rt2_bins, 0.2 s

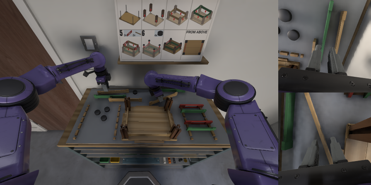R 587 -155 52, 10 -38 -92, -97 -23 -1, 30. L 629 215 111, 0 0 -100, 100 -2 0, 20. Base. Camera 130 -1 591, 69 -1 -72, -1 -100 0

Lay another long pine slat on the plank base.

0 131 123 125 133 131 135 174 128 128 128 128 128 128 200 128 128 128
